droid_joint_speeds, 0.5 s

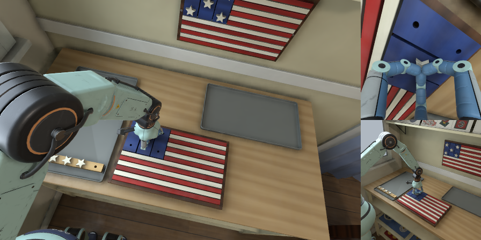R joints 24 44 100 3 33 -23, 466 -216 872, 0 0 -100, 100 -8 0, 1, tips 0 -8 128, 9 5 128, -5 3 128. Torso joints 319. Base. Camera 160 -308 1647, 47 -3 -88, 14 -99 10

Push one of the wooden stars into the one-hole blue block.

[0.00, -0.06, 0.02, 0.00, 0.04, 0.00, 1.00, 0.000, -0.001, 0.010, 0.008, 0.003, 0.012, -0.007, 0.006, 0.015, 0.001, 0.000, 0.000, 0.000]
